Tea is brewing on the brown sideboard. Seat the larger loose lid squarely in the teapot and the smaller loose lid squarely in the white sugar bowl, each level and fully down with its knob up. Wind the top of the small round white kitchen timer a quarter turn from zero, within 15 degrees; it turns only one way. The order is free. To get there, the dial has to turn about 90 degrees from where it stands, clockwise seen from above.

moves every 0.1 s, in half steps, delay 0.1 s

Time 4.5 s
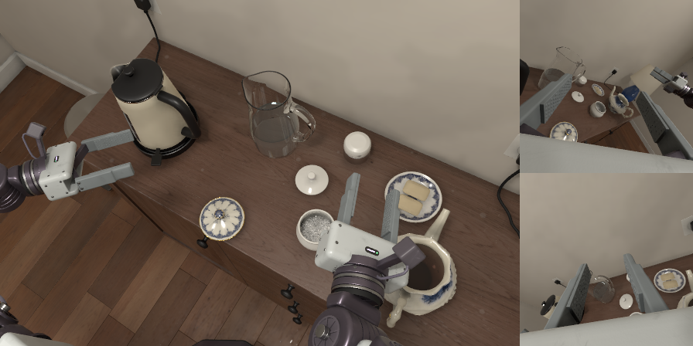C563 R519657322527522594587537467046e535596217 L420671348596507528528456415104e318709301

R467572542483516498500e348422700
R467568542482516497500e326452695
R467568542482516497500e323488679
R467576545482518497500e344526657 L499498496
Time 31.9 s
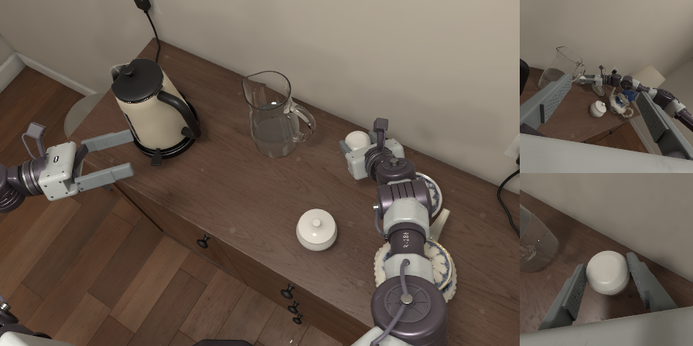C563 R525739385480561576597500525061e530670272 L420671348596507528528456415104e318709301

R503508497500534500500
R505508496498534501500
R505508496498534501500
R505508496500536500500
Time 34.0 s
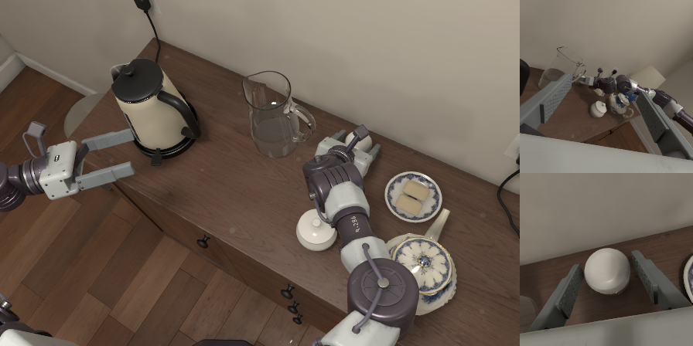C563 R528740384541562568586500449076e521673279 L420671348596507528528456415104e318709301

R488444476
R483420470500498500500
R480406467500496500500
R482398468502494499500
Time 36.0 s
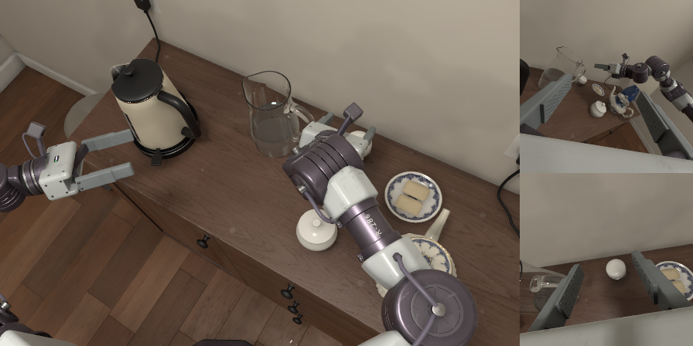C563 R520700372536560571589500455076e532653272 L420671348596507528528456415104e318709301

hold
hold
hold
hold
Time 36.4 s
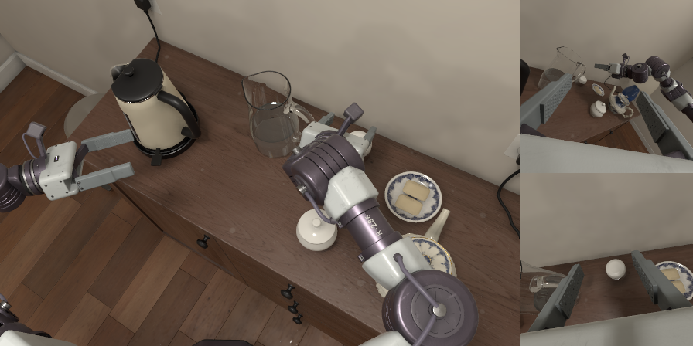C563 R520700372536560571589500455076e532653272 L420671348596507528528456415104e318709301

hold
hold
hold
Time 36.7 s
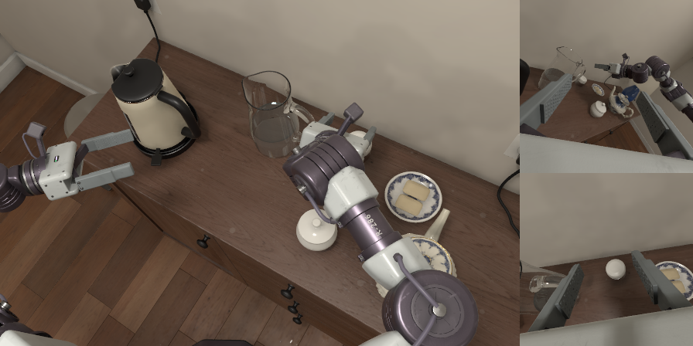C563 R520700372536560571589500455076e532653272 L420671348596507528528456415104e318709301

hold
hold
hold
hold
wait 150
done
